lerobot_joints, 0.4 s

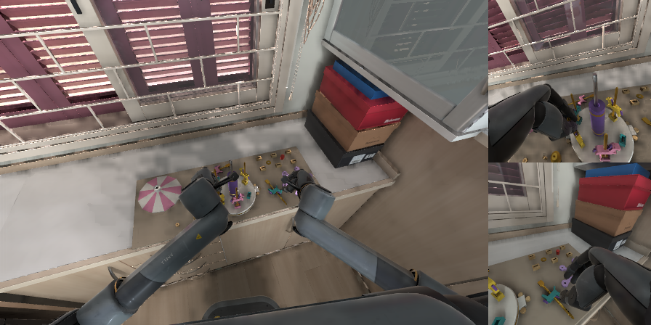R joints -7 43 -36 117 -13 -57 110, 502 -213 113, 34 37 -87, 74 -67 0, 22, tips 16 28 124, 25 66 125, 6 66 125, -13 40 67. L joints 7 23 -50 116 -15 -80 93, 494 38 161, 18 -33 -93, -88 -48 0, 0, tips 17 -39 124, 24 -53 125, 6 -55 124, -13 -40 64. Torso joints 731. Base. Camera 126 -9 731, 63 -7 -78, -12 -99 0
{"right_j1.pos": -7.4, "right_j2.pos": 43.2, "right_j3.pos": -36.5, "right_j4.pos": 116.6, "right_j5.pos": -13.4, "right_j6.pos": -57.4, "right_j7.pos": 110.1, "right_grip.pos": 23, "right_thumb_x.pos": 16.4, "right_thumb_y.pos": 27.6, "right_thumb_z.pos": 123.5, "right_index_x.pos": 25.2, "right_index_y.pos": 66.0, "right_index_z.pos": 124.8, "right_middle_x.pos": 5.6, "right_middle_y.pos": 66.0, "right_middle_z.pos": 124.8, "right_ring_x.pos": -13.1, "right_ring_y.pos": 40.1, "right_ring_z.pos": 66.7, "left_j1.pos": 7.4, "left_j2.pos": 22.7, "left_j3.pos": -49.5, "left_j4.pos": 116.2, "left_j5.pos": -15.4, "left_j6.pos": -79.6, "left_j7.pos": 92.5, "left_grip.pos": 0, "left_thumb_x.pos": 16.6, "left_thumb_y.pos": -39.4, "left_thumb_z.pos": 123.6, "left_index_x.pos": 24.0, "left_index_y.pos": -52.6, "left_index_z.pos": 125.2, "left_middle_x.pos": 5.6, "left_middle_y.pos": -55.3, "left_middle_z.pos": 124.4, "left_ring_x.pos": -13.2, "left_ring_y.pos": -40.2, "left_ring_z.pos": 63.9, "t1.pos": 731.4, "forward.pos": 0.0, "left.pos": 0.0, "turn_left.pos": 0.0}

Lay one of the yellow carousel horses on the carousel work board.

{"right_j1.pos": -7.4, "right_j2.pos": 43.2, "right_j3.pos": -36.5, "right_j4.pos": 116.6, "right_j5.pos": -13.4, "right_j6.pos": -57.4, "right_j7.pos": 110.1, "right_grip.pos": 23, "right_thumb_x.pos": 16.5, "right_thumb_y.pos": 27.7, "right_thumb_z.pos": 123.5, "right_index_x.pos": 25.5, "right_index_y.pos": 66.8, "right_index_z.pos": 125.3, "right_middle_x.pos": 5.6, "right_middle_y.pos": 66.5, "right_middle_z.pos": 124.5, "right_ring_x.pos": -13.1, "right_ring_y.pos": 40.1, "right_ring_z.pos": 66.8, "left_j1.pos": 8.3, "left_j2.pos": 22.0, "left_j3.pos": -48.5, "left_j4.pos": 119.0, "left_j5.pos": -14.4, "left_j6.pos": -83.2, "left_j7.pos": 90.7, "left_grip.pos": 0, "left_thumb_x.pos": 16.9, "left_thumb_y.pos": -41.7, "left_thumb_z.pos": 123.5, "left_index_x.pos": 24.0, "left_index_y.pos": -50.6, "left_index_z.pos": 124.5, "left_middle_x.pos": 5.6, "left_middle_y.pos": -53.2, "left_middle_z.pos": 124.2, "left_ring_x.pos": -13.1, "left_ring_y.pos": -41.2, "left_ring_z.pos": 63.0, "t1.pos": 731.4, "forward.pos": 0.0, "left.pos": 0.0, "turn_left.pos": 0.0}
